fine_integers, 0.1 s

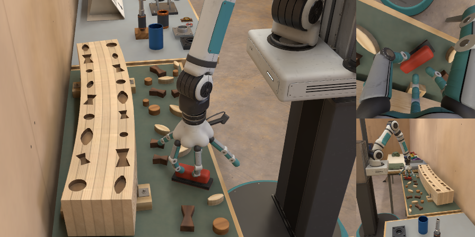R 402 245 62, 0 -1 -100, 54 84 0, 51, tips 0 -34 146, 112 -37 129, 19 27 146, -20 27 147, -113 -37 129. Base. Camera 580 1144 826, -13 -82 -56, -99 15 0
40172,24543,6202,8861,30099,-78,5062,0,-3361,14611,11246,-3674,12910,1926,2682,14619,-1959,2693,14686,-11289,-3653,12909,0,0,0

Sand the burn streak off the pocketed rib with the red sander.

40178,24830,4611,8204,30290,-95,4326,0,-2961,14711,11230,-3670,12935,1726,2382,14720,-1659,2193,14686,-11263,-3627,12898,1,-1,-1
